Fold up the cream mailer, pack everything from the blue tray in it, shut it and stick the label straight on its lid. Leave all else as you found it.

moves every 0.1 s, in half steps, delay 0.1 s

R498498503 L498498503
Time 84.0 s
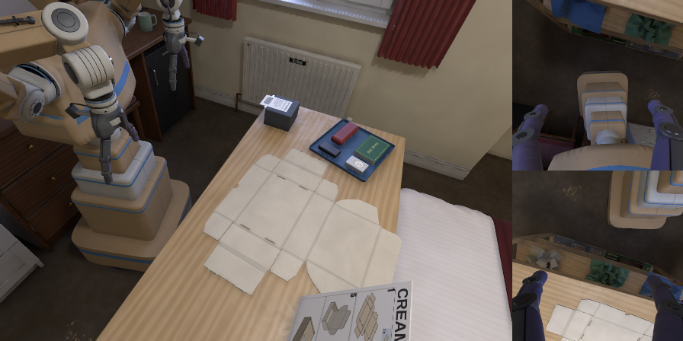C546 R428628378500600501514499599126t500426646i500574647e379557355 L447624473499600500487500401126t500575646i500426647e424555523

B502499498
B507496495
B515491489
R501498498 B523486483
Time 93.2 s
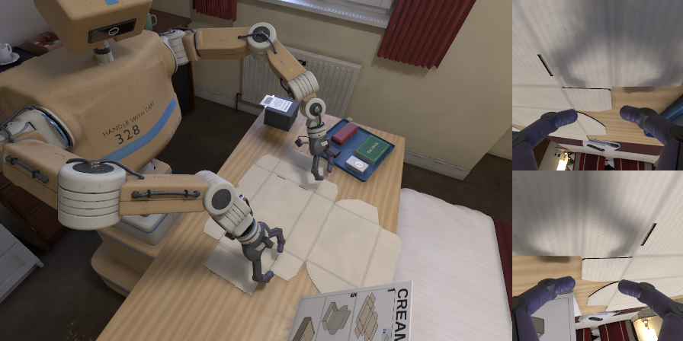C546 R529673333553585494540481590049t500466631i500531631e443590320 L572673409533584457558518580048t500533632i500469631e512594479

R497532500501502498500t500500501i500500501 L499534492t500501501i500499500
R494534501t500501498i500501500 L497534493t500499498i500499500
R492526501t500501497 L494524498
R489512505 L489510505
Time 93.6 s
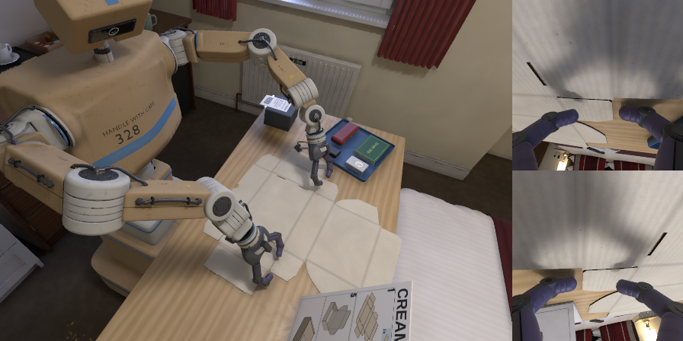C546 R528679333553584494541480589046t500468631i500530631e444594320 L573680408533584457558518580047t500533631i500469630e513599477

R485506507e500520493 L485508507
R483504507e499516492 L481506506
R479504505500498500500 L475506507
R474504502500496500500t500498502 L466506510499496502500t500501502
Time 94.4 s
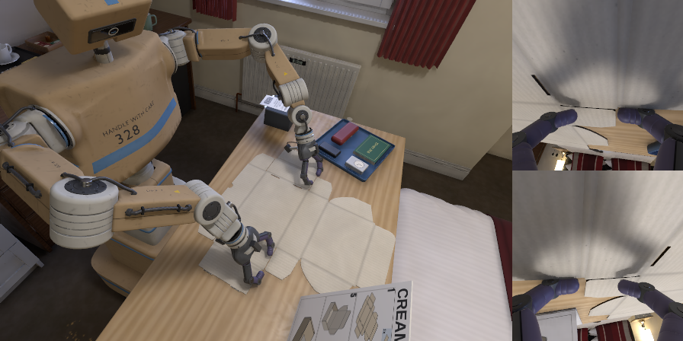C546 R521680333554584496537481591044t500470629i500531631e439594313 L562680410535584458555518582046t500531629i500469630e513596485

R458504500502492501500t500495502 L435506513499490502500
R461504499502492501500t500495503 L440508509498492503500
R466504500502492501500 L445508508499494504500t500502502
R474504499 L457510506499496504500
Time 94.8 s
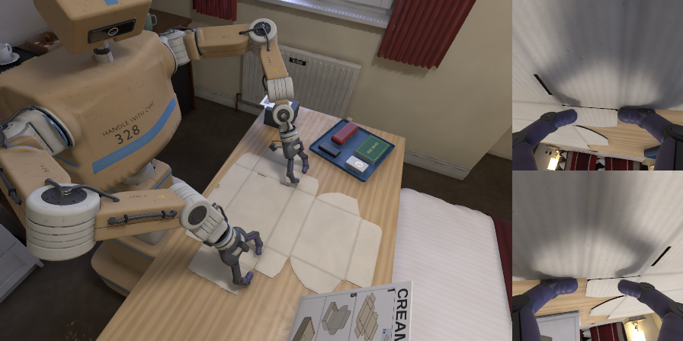C546 R514679334554584499531481593046t500469630i500531631e434593308 L551680412538584460550518585046t500532629i500469630e513594488

R482504497502498501500 L468508504500496503500
R493498495t500496502 L486502502t500502503
R505490493 L500494497
R514478490 L511482495
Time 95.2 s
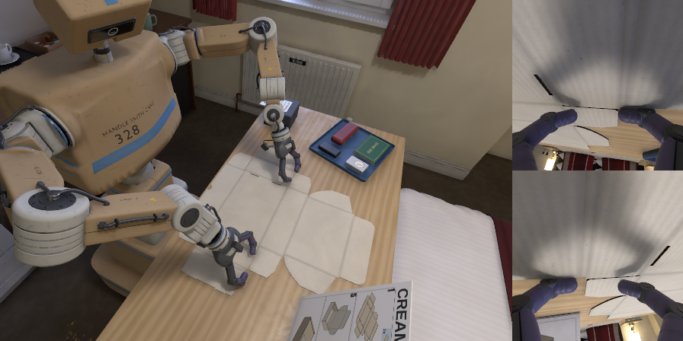C546 R512679333554584500530482594048t500467631i500531631e433593307 L547680413538584462548517586046t500532630i500469630e513594488

R517468493t500499500 L519470494
R517464490t500503499e505480511 L521464495497500500500t500499499
R515468489 L518466496t500498498
R510478493t500503499 L511478498
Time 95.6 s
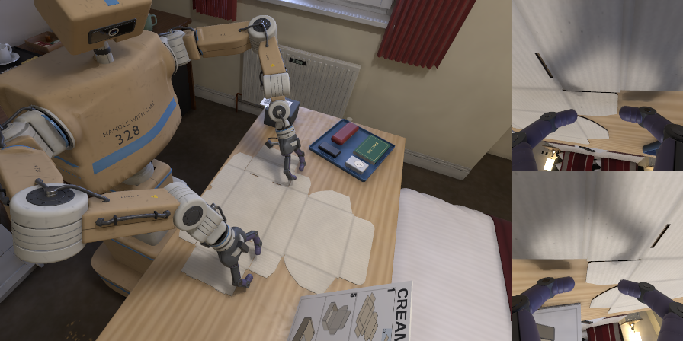C546 R516674331554584500530481594049t500466631i500531631e433589309 L551675411538584461548518586048t500533632i500469630e512591488

hold
R497496500
hold
R497502500 L499500502
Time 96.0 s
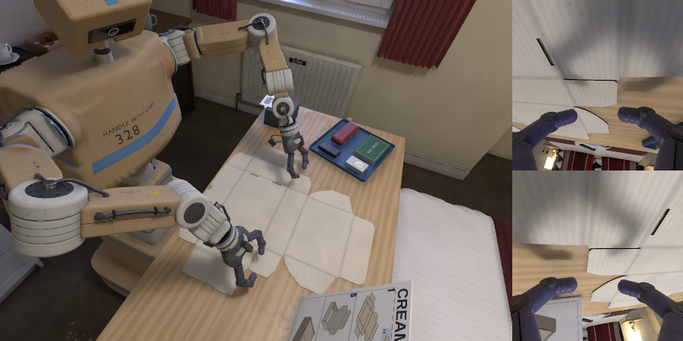C546 R517672330554584500530481594047t500468630i500531631e433589309 L552673411538584461548518586046t500532630i500469630e512591488

R499520504 L503516507
R501538508 L507532510500502500500
R501538508 L506534509
R503528507500500500500 L499526502
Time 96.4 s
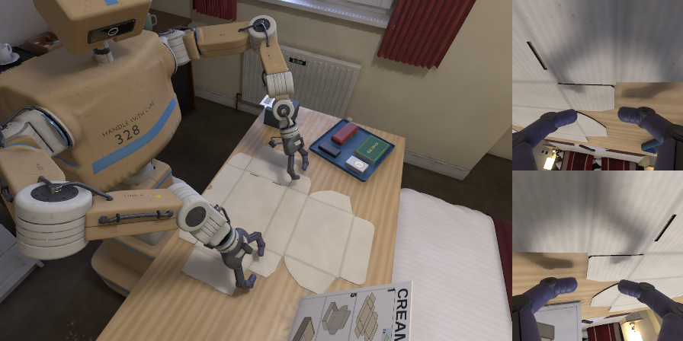C546 R517676331554584500530481594047t500468630i500531631e434592309 L553677412537584461548518586046t500532630i500469630e513593488

R501516506 L493514495
R500510510 L491506491
R502510518 L490506483
R504508525 L489506480
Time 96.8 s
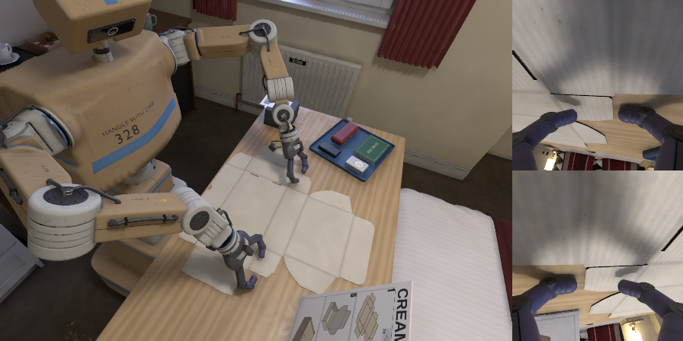C546 R518680332554584499530482594047t500468629i500531631e437594311 L553680411538584461549518585046t500532629i500469630e513596486

R505506521 L490504483
R502504511t500500502
R501500508 L493498493
R503494507 L493492495e499494494
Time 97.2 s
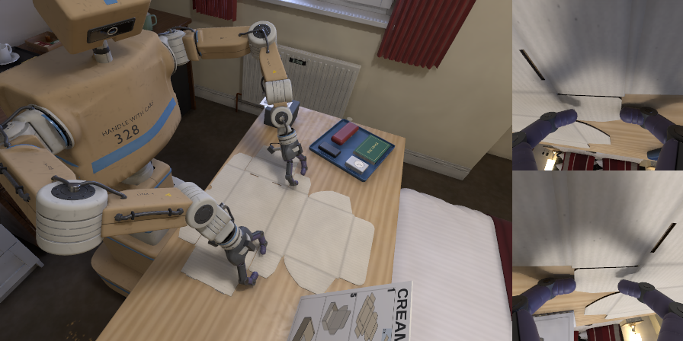C546 R519680334553585499530482594048t500466629i500531631e438594312 L552680409538584462549517586048t500534629i500469630e513596485

R503486507t500503502 L493482493t500497501
R501476508 L493472493t500496500
R501462516t500505500 L489460487t500495500
R505454523t500506499 L486452482t500493499
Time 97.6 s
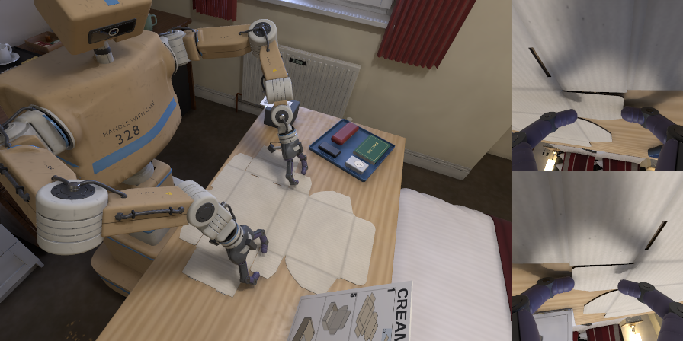C546 R519677335553585499530482594051t500464632i500531631e437592312 L552677408537584461548518586051t500536632i500469630e512592485

R511452537t500507498e513472526 L481452472
R514454546t500510497 L476454461t500491497
R518462554t500513496 L473462452t500489497
R520474561t500516496 L470474445t500487497
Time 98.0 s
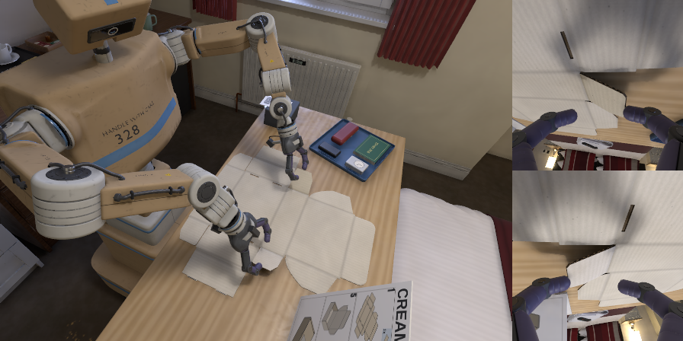C546 R521668339554584498531482594056t500459633i500531631e439587316 L550668405538584462548517586053t500539632i500469630e511588482

R523490565t500517496 L469490444t500487498
R521510567t500517498 L468508448t500488500
R517532559513494499500t500510502 L475524455491504509500t500495503e500518473
R515540548519490494500t500502506 L479532461483510510500t500501505
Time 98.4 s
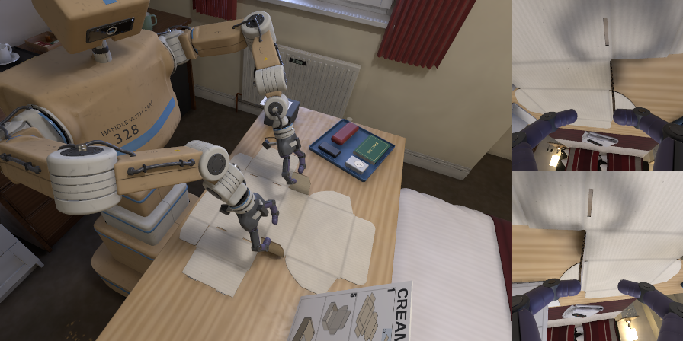C546 R526664351553585500529482594038t500477626i500531631e445587325 L545663393537584461549518585036t500521625i500469630e509587472

R515528538523488489500t500499504 L484526464477512508500t500505504
R508528537521488491500t500496503 L482526470478512507500t500506502
R505530528519490491500t500494502 L483530476480512508500t500507502
R503530517516490492500t500494501 L487534484483510507500t500506502
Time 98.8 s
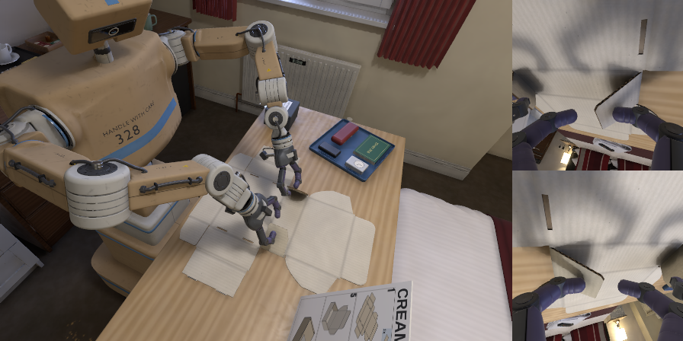C546 R529671359557581516521467592039t500476631i500531631e445595321 L541670386528580447554532578042t500528631i500469630e512594475

R500528507515492493500t500495501 L490530490487508505500
R498518503511494495500t500495501 L492518497490506503500t500503501
R494478501e493492493 L490480503
R489442502503498500500t500495502e489462495 L490442507
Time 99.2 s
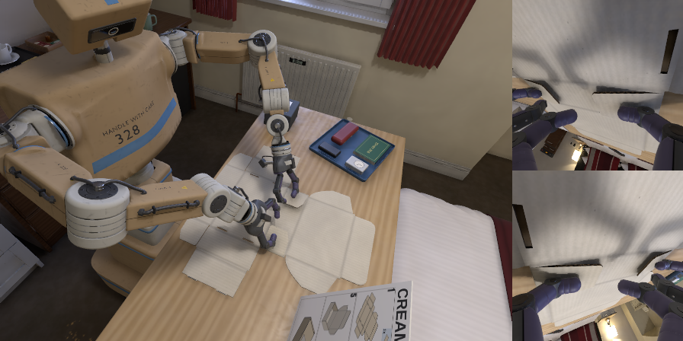C546 R530675361559577525515459590043t500472631i500531631e443598317 L539675384523576440557540572047t500532633i500469630e513598478

R481416499502500501500t500496501 L490414515502500501500t500501500
R466416493499500504500t500498499 L488414528505498503500t500500498
R446432472495502511500t500500498 L490432559511496505500t500499498e489444534
R427456448491506520500t500501498 L492458587520494507500
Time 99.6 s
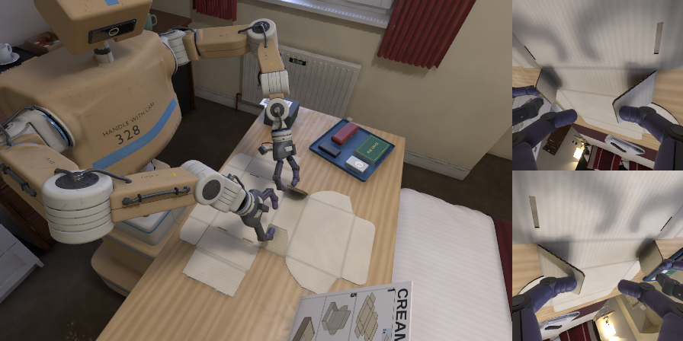C546 R526662360559577525515459590048t500467632i500531631e439590315 L538661387522577440556540572048t500533632i500469630e512591482

R415478437490508525500 L490478604526492508500t500499499
R412490438489508526500 L487490606527492510500
R413498436489508526500e464472482 L488500607526492508500
R416504435489508526500e466472486 L491510606526494508500
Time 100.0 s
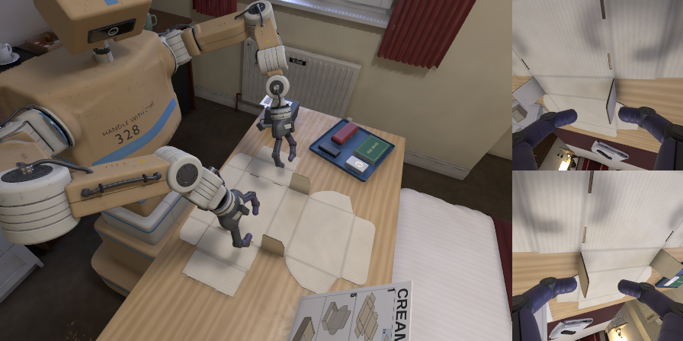C546 R508657347546587516526469592047t500468630i500531631e428580308 L536656409521587455550530581047t500532630i500469630e509581495

R424516434489506522500 L497522598523494509500
R433528435491506520500 L499536588523494509500
R446542442492506519500 L502546577520494507500
R455550449493504517500 L503550568517496504500e502512511
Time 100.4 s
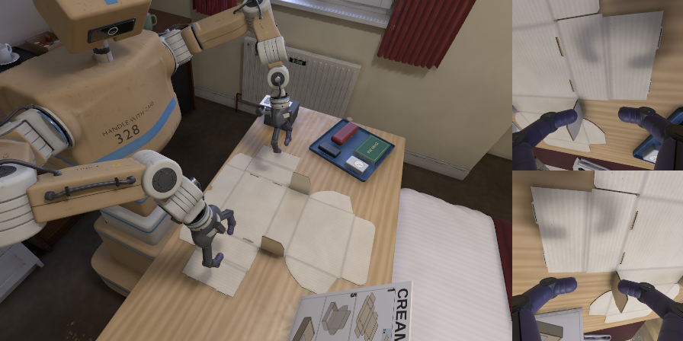C546 R493662333533594509534480592047t500468630i500531631e422579304 L535662429517594470545520587047t500532630i500469630e508582501

R462552456492504514500 L503550561514496505500
R466548461494504513500 L503546554512496504500
R477530477 L502528536
L500510514504498501500
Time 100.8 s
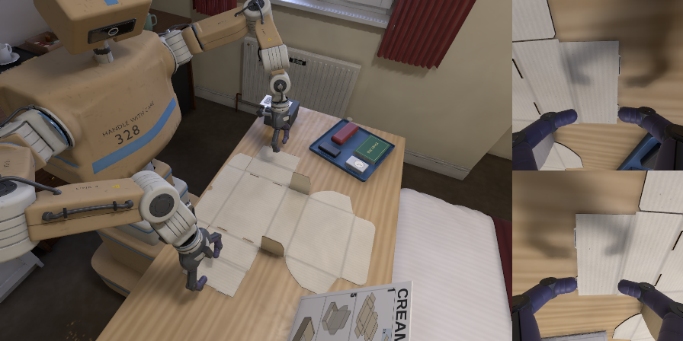C546 R486672324524597504538487592047t500468630i500531631e421583302 L536673441515597479542513590047t500532630i500469630e508585504

hold
hold
hold
hold
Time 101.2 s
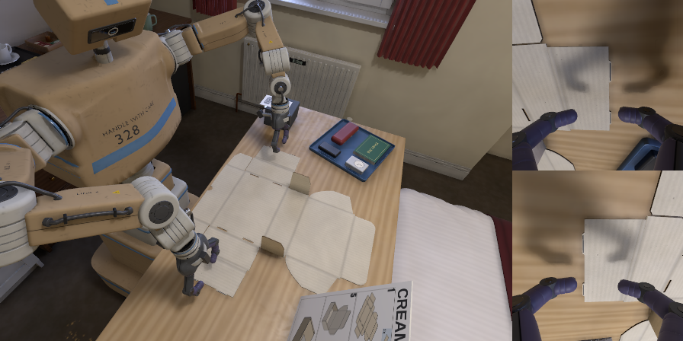C546 R485673324524597504538487592047t500468630i500531631e421583302 L536673442515597480541512590047t500532630i500469630e508585504

R502516497 L500518497
R505534496 L502538497500502500500
R504540498 L502542497
R500530503e515512506 L498528499
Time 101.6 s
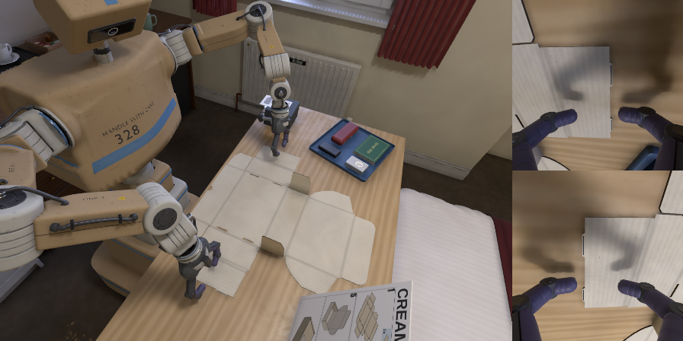C546 R486679323524597504538487592047t500468630i500531631e423587302 L537680441514597480542512590047t500532630i500469630e510588502

R498518506e513506506 L492516497
R500508510e513506506 L492508494
R503508517 L489506487
R506506519 L488504482
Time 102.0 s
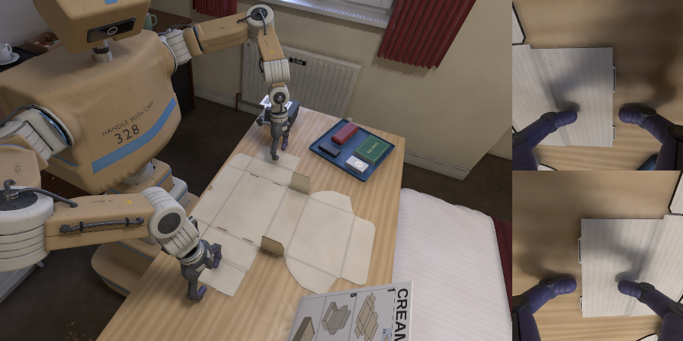C546 R487681325524597503538488592048t500467629i500531631e425587303 L536681440515597481542511590047t500532629i500469630e511589500

R506504516t500501501 L489500485
R502500511 L493496490497500500500
R499494509t500502502 L493492493
R500490507 L495488494t500497501
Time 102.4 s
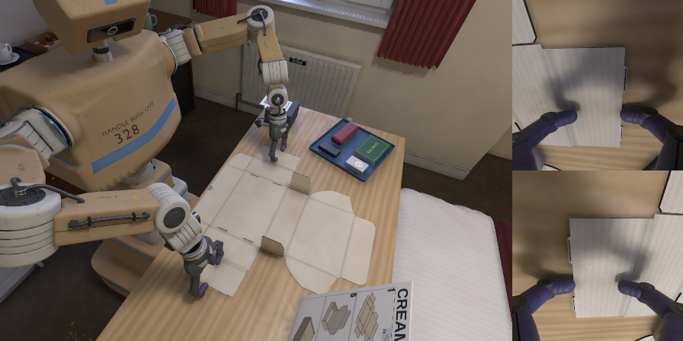C546 R487680327524597503538488592050t500465630i500531631e427587304 L535681438515597481542511590050t500535630i500469630e511589499

R500486507t500504501 L496482495t500496500
R500482507t500505500 L496478495t500494499
R501472508t500506499 L495472494t500494499
R504464512t500507498 L493468490t500493499
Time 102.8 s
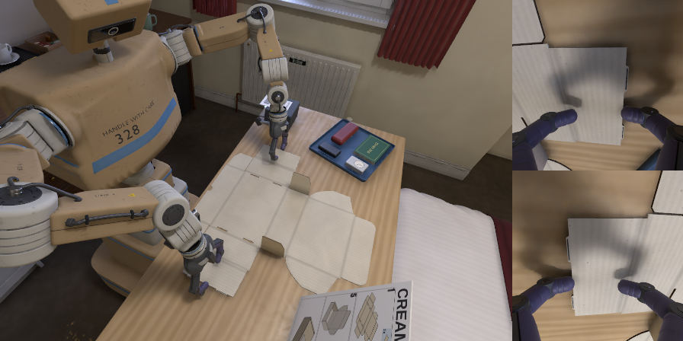C546 R488678327524597503538488592050t500464632i500531631e426586304 L535678437515597480542512590050t500536632i500469630e510588499

R509456519t500508497 L488458482t500492498
R510452527 L484452471t500491497
R515456538t500511496 L477452459t500490496
R521462547 L473456449t500489496e494472457
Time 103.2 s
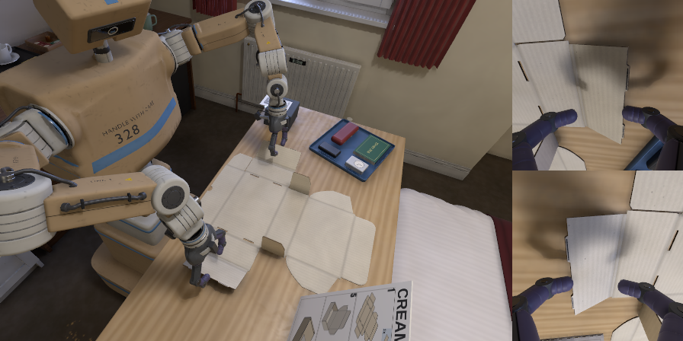C546 R489669330524597502538488592052t500462632i500531631e427581307 L533669433516597481542511590053t500538632i500469630e509582497

R524472556t500513497 L471468438t500487497e495478445
R523480561t500513498 L471480438t500487499e498488444
R510476549t500510501 L476476461e496488468
R490464532504500501500t500504503 L475462490498500503500t500498503e491480499
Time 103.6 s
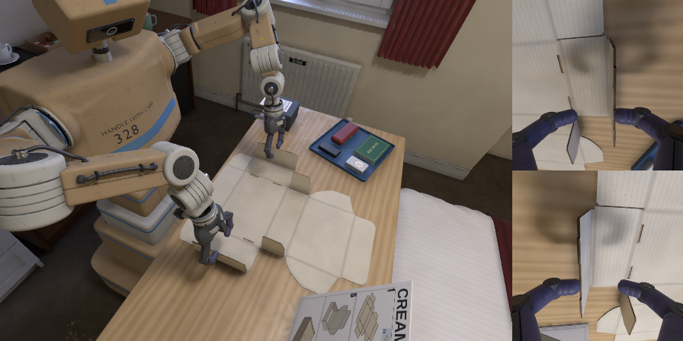C546 R493663340523597503538488592040t500475628i500531631e431577313 L529663423515597481542511590039t500525629i500469630e508577488

R457464523508500503500t500499503 L455464519497500508500t500503502
R427482524513498506500t500494501 L434484541495500514500t500507501
R413500526516498509500t500493500e458502463 L423502551496502517500
R414512525516498509500t500494500e459508464 L423514546497502518500
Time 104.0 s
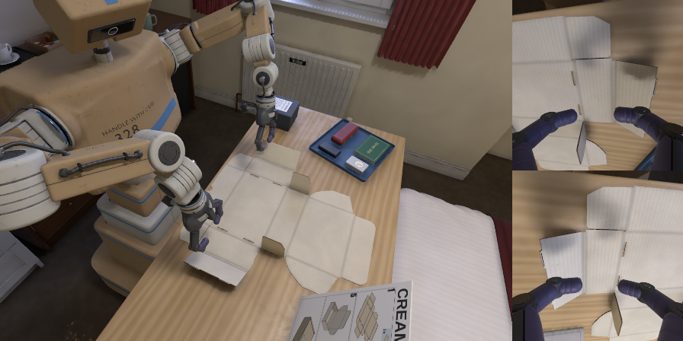C546 R481659345520597510538483591044t500471630i500531631e424575308 L517659429508597478542517589044t500530630i500469630e506576497

R428532525511500508500 L434532534498502513500
R445550525508500506500 L448548522499502509500t500501499
R465558525 L461558509
R479552519 L474554502500500503500t500501500
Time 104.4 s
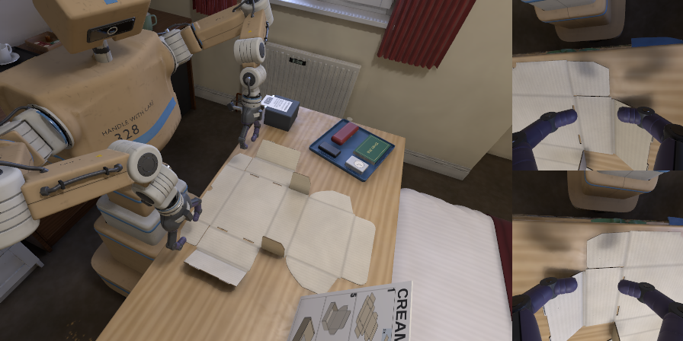C546 R470668350517597516538479590047t500468630i500531631e422580303 L506668434501597477541521589046t500531630i500469630e508582502

R489534512 L486536500
R494510505
hold
L497496500
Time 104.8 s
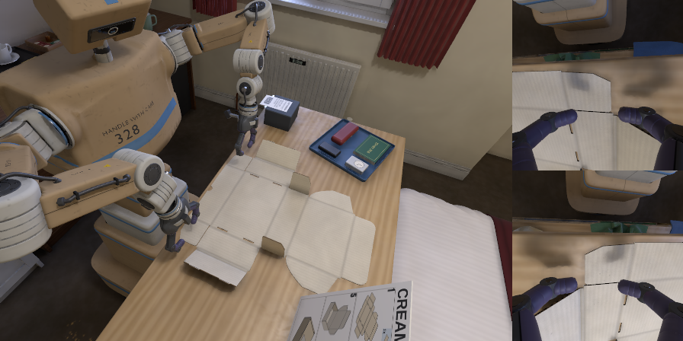C546 R468672352517597516538479590047t500468630i500531631e424583303 L504673434501597477541521589047t500532630i500469630e509585501

R500502500 L497500500
R502518501 L496518502499498502500e502508494
R502534504 L496536502
R503536507 L496538502
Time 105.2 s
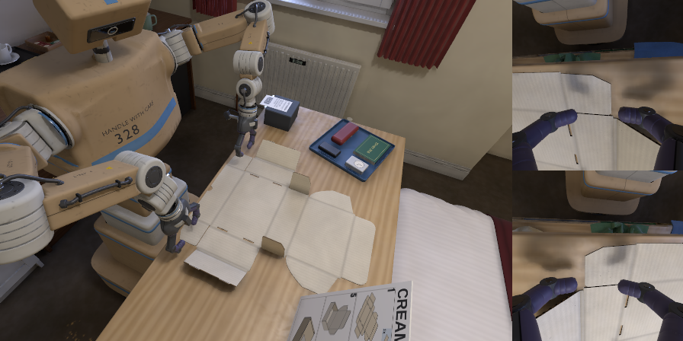C546 R469676352516597516538479590047t500468630i500531631e425585304 L504677434500597477540521589047t500532630i500469630e510586500

R503526507500498500500 L497528498
R501516506 L495516494
R501508508500500500500 L495508489
R504506515 L492506484
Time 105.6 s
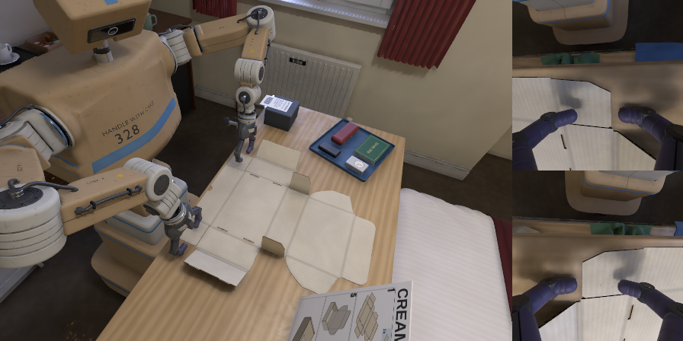C546 R470680353516597516538479590047t500468629i500531631e428588305 L503680433500597477540521589046t500532629i500469630e511589498

R507504522 L491504481
R506502519 L492502484
R504500512t500500502e505498503 L494500491t500500502
R503496510t500502502e502494504 L495496494t500498502
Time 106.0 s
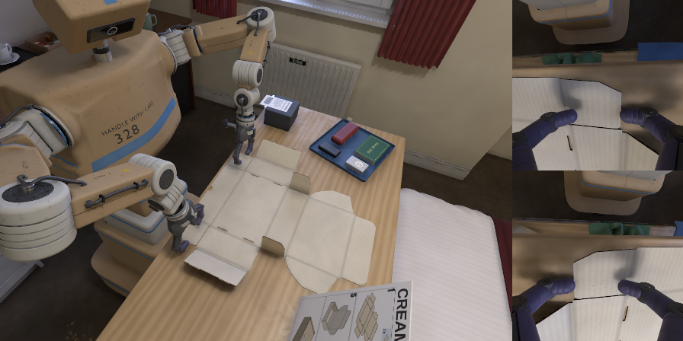C546 R471680355515598515538480590050t500465629i500531631e430587307 L502680431501598478540520589049t500534629i500469630e511588495

R501490508t500504502 L496490495t500497502
R501482508 L496482495t500496502
R500472510t500506500 L495472494t500494500
R500460517t500507499 L491462489
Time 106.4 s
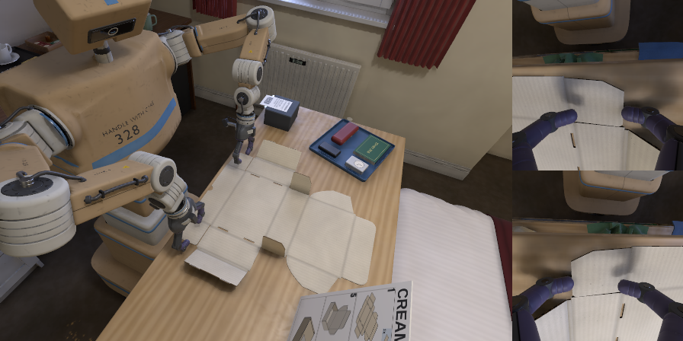C546 R471677356516598516538480590052t500463632i500531631e430585307 L502678430500597477540521589051t500537633i500469630e511587495

R504452522t500509499 L487456481t500492498
R510452531t500510498 L483452468t500490497
R517456539t500512497 L482452460
R521466549t500514496 L477460452t500485496
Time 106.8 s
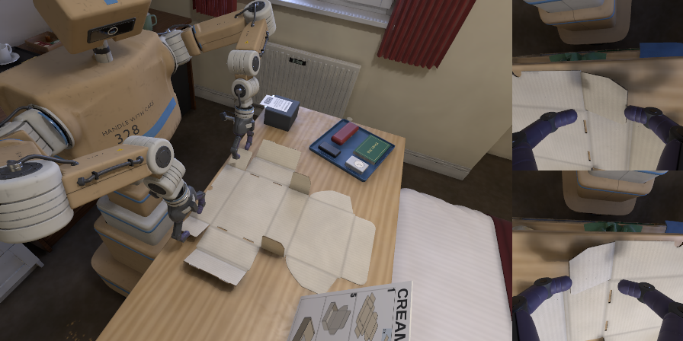C546 R472668360515598515538481590054t500460633i500531631e430579311 L500668426501598478540520589055t500540632i500469630e509581492

R524474556t500516496 L472472446t500484496
R526488560t500516498 L470490442t500484497e493490444
R522504555507500497500t500511501 L472508446t500490502
R519518545512500494500t500502504 L476520454489500505500t500499506
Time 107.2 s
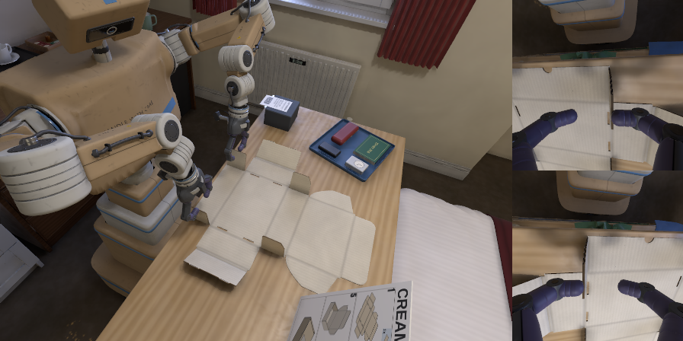C546 R477664370515598516538480590034t500481624i500531631e436576319 L496664416500597478541520589034t500519623i500469630e507577482

R517528542520498489500t500496505 L479528461480500508500t500506507
R515528538524498490500t500493504 L481528465476502510500t500506503
R510526531524498490500t500492504e498542474 L483528468476502510500t500507503
R507528522521498488500t500491504 L490528476477502508500t500507503
